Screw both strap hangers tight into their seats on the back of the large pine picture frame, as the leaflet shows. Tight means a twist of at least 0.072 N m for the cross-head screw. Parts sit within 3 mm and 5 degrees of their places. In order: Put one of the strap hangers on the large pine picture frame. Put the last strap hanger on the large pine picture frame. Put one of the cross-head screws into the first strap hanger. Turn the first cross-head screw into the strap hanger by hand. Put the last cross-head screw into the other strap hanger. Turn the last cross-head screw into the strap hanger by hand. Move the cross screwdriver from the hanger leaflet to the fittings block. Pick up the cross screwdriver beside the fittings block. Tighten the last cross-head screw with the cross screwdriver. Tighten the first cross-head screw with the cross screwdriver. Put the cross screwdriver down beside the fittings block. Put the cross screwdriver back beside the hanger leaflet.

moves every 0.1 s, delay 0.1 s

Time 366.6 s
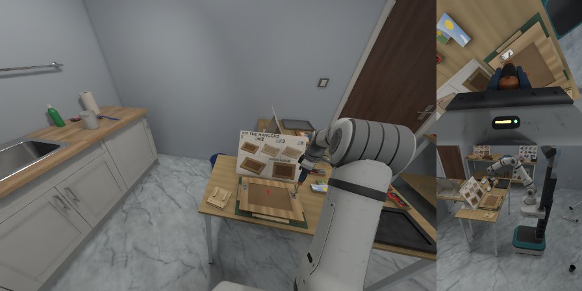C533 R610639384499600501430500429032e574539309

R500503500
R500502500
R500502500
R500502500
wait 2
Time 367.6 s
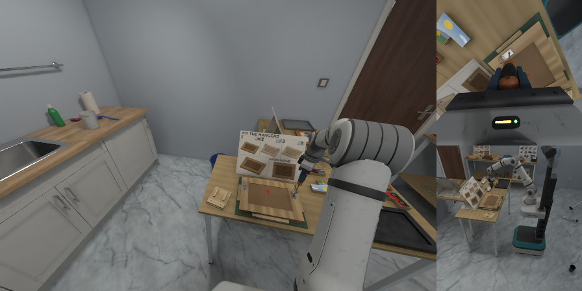C533 R610639385499600501430500429032e574539310

hold
R500503500
R500504500
R500504500500506500500
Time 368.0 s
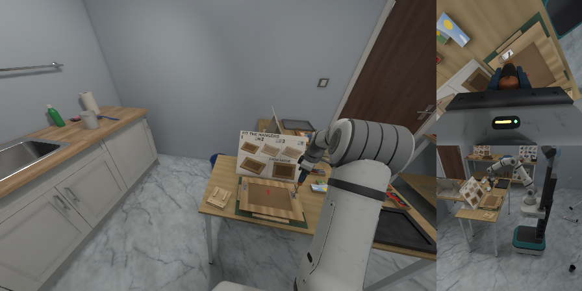C533 R610639385499600501430500429032e574539310

R500504500500516500500
R500504500500524500500
R500504500500528500500
R500504500500528500500
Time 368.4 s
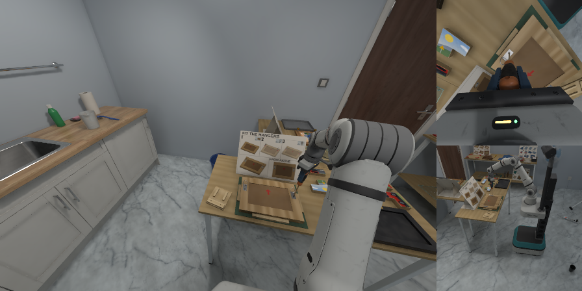C533 R610639385499600501412500453032e574539310

R500504500500528500500
R500504500500528500500
R500504500500528500500
R500504500500528500500
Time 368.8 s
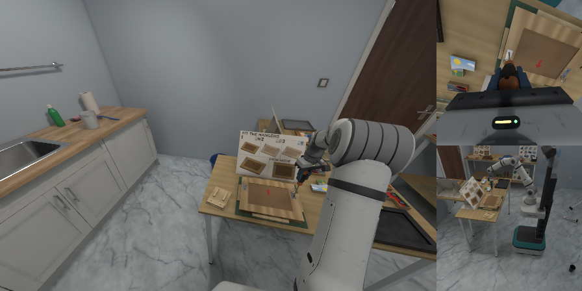C533 R610639385500600502400500491032e574539309

R500504500500528500500
R500504500500528500500
R500505500500528500500
R500504499500528500500
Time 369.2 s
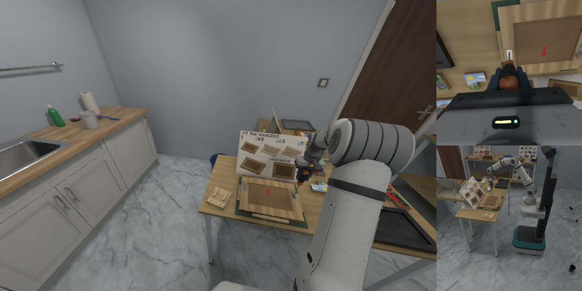C533 R610639385500600502405500530032e574539309

R500504499500528500500
R500504499500528500500
R500504501499528500500
R500504501499528500500
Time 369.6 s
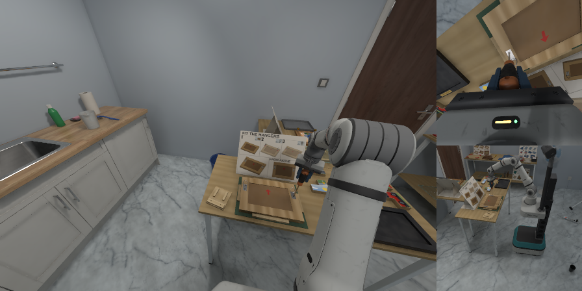C533 R610639385501600501424500565032e573539309

R500505499500529500500
R500504500500529500500
R500504499500528500500
R500504501499528500500
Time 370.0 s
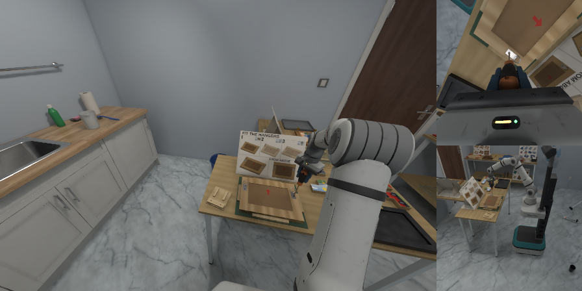C533 R610639385501600501456500590032e573539309

R500505499500528500500
R500504499500528500500
R500504499500528500500
R500504501499524500500
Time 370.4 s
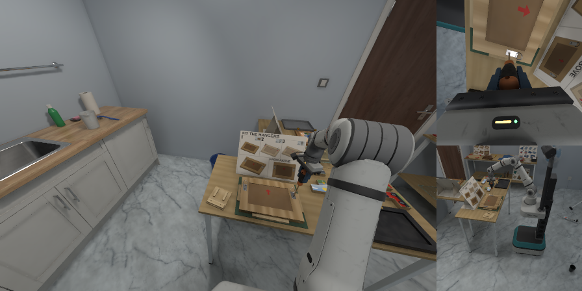C533 R610639385501600501494499600032e573539309

R500504501499517500500
R500504499500512500500
R500504500500510500500
R500504500500510500500
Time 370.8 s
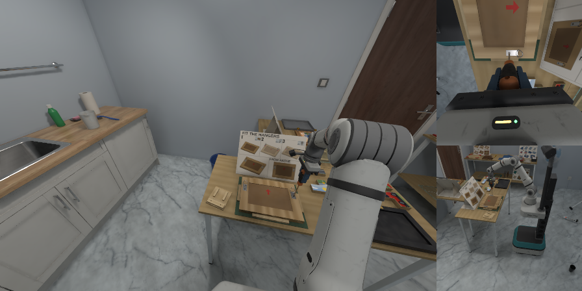C533 R611639385501600500514500599032e574539310

R500505501499510500500
R500505500500510500500
R500504500500510500500
R500504500500509500500
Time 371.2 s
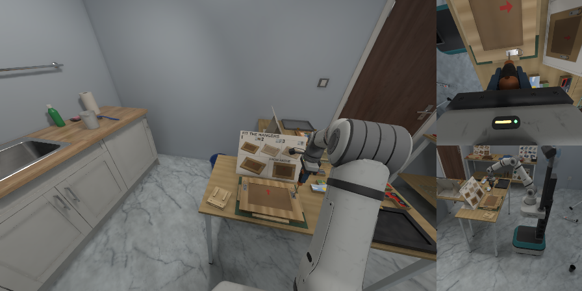C533 R611639385501600500528500596032e574540310

R500504500500509500500
R500504500500510500500
R500505500500510500500
R498504500500510499500
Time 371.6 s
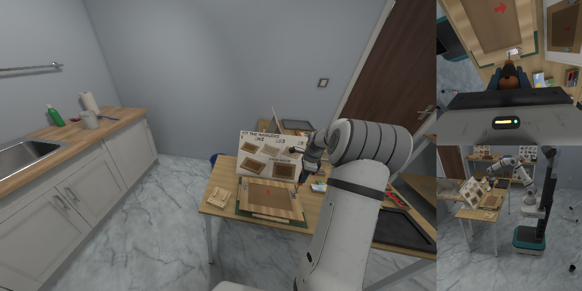C533 R611639385501600500540500592032e574540310

R498504500500510499500
R500505500500509500500
R501504500500509501500
R500500500500498500500
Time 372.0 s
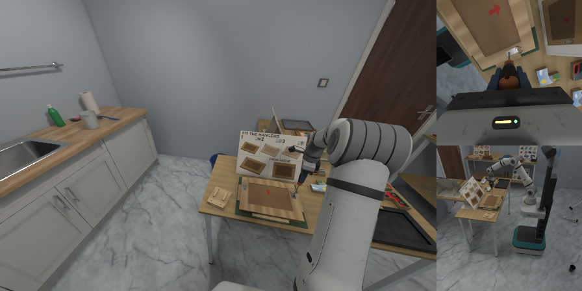C533 R610639384501600499551500586032e573540310

hold
hold
hold
hold
hold
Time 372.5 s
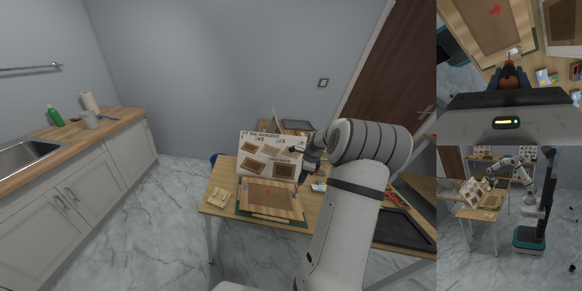C533 R610639384501600499547500588032e573539310

R500501500
R500502500
R500503501
R500503501500501500500
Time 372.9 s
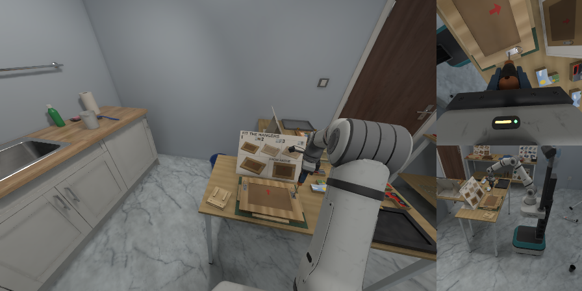C533 R610640385501600499547500588032e573539310

R500503501500503500500
R501503501500504500500
R501504499501504500500
hold
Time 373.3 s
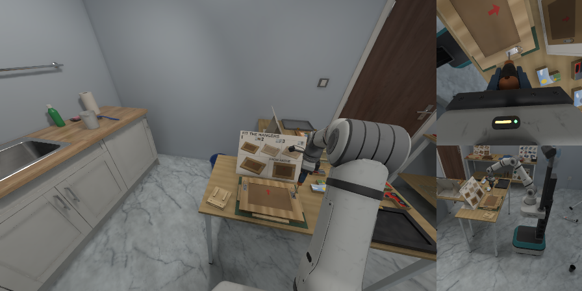C533 R610639385501600499551500586032e573540310

hold
hold
hold
hold
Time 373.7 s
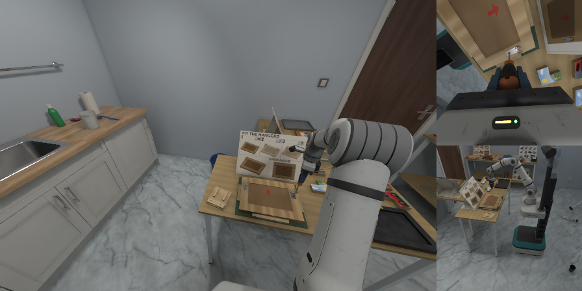C533 R610639384501600500552500586032e573539310

hold
hold
hold
hold
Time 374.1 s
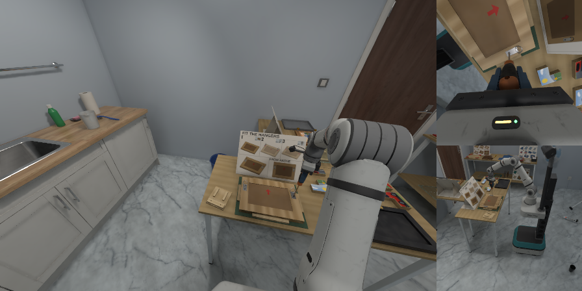C533 R610639384501600500552500586032e573539310

hold
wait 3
R499504500500501499500
R499504500500503499500
R501503500500504500500
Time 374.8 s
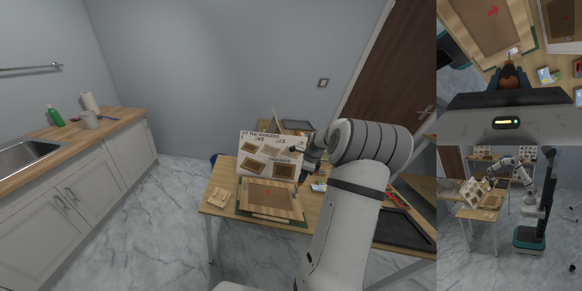C533 R610639384502600500552499585032e573539310

R501503500500504500500
R500503500
hold
hold
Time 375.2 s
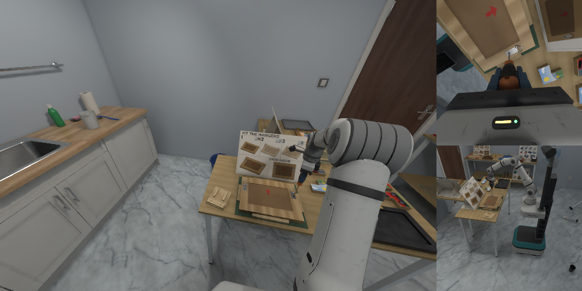C533 R610639384502600500556499583032e573539310

hold
hold
hold
hold
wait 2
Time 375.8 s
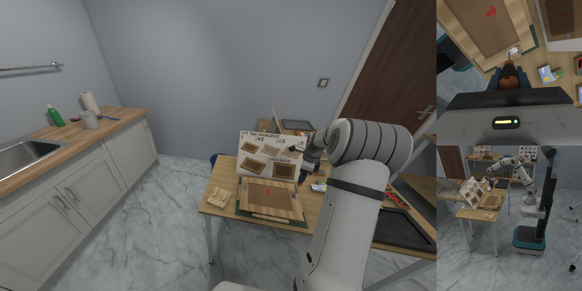C533 R610639384502600500556499583032e573539310

hold
hold
hold
hold
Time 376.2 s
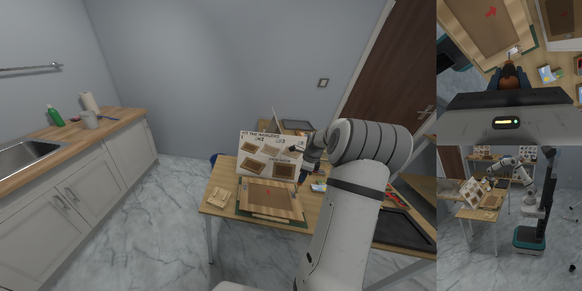C533 R610639384502600500556499583032e573539310

hold
R501503500500501500500
R500503500500502500500
R500503500500503500500
R500503500500503500500
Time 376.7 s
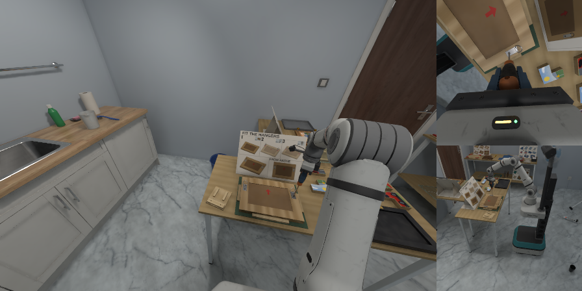C533 R610639384502600500557499582032e573539310

R500503500500503500500
hold
hold
R500503500500501500500
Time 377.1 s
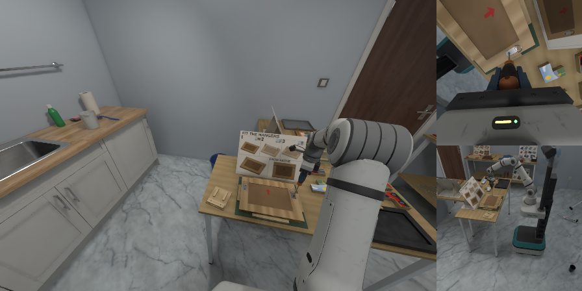C533 R610639384502600500560499580032e573539310

R500503500500502500500
hold
hold
R501503500500501500500
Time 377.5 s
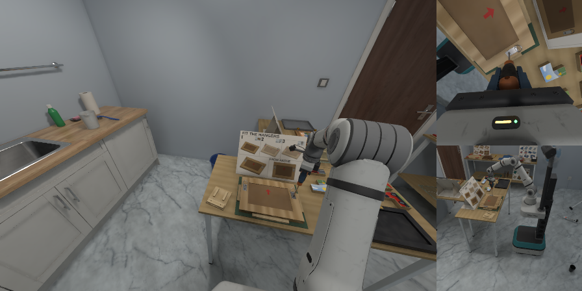C533 R610639384502600500561499579032e573539310

hold
R501503501500502500500
hold
hold
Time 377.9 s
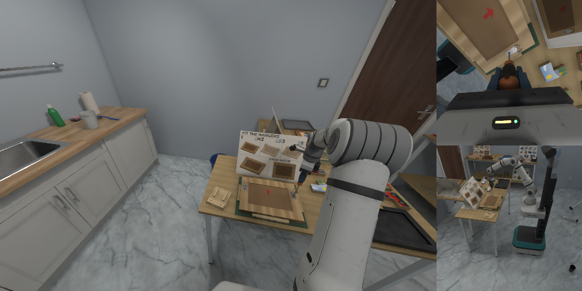C533 R610639384501600499562500578032e573540310

R499503501500501499500
hold
R501503501500502500500
hold
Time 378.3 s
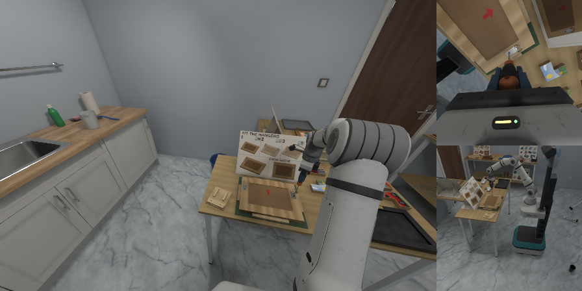C533 R610639385502600499563500578032e573540310

hold
R500503500501501499500
hold
R501503499501502500500
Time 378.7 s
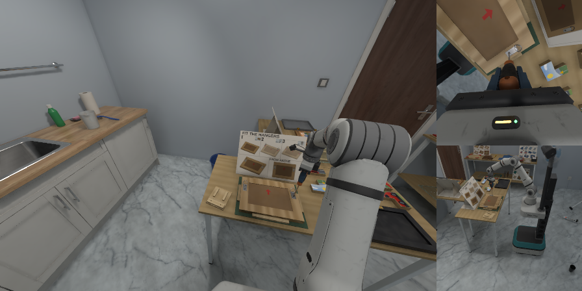C533 R610639385501600499564500577032e573540310

R501503500
hold
R500503501500501499500
hold
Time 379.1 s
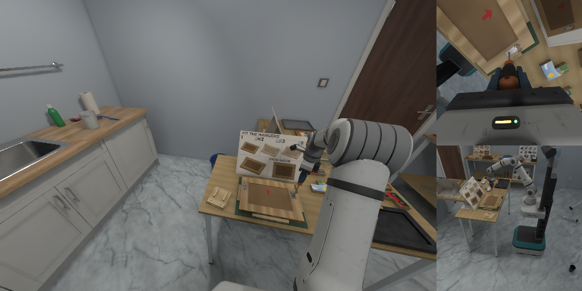C533 R610639384501600499565500576032e573539310

R499503501500502499500
R501503501500503500500
R501503500500503500500
R500504499501503500500
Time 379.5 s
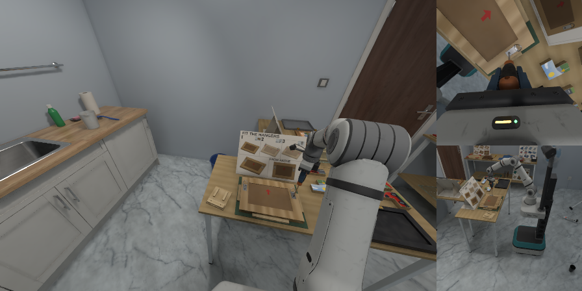C533 R610639384501600499567500574032e573540310

R499504499501504499500
R501504500500504500500
R500500501500500500500
R500500500
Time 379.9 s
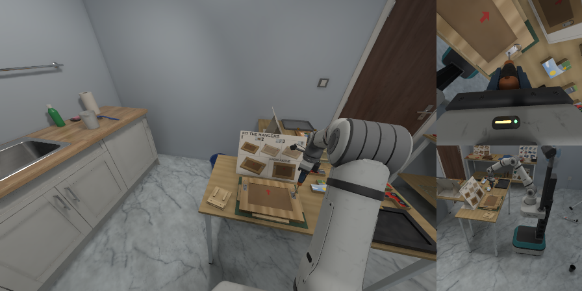C533 R610639384501600499570500572032e573539310

hold
hold
hold
R500497500
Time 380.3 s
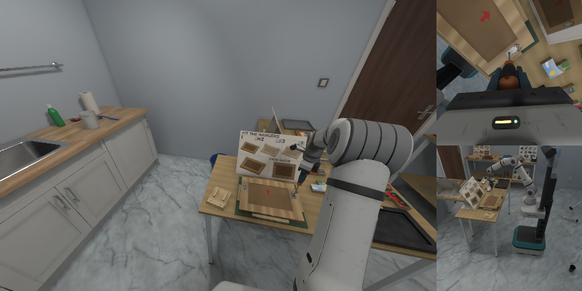C533 R610639384502600500569499572032e573539309

R499493501
R496487501
R493483502
R486483502501498500500
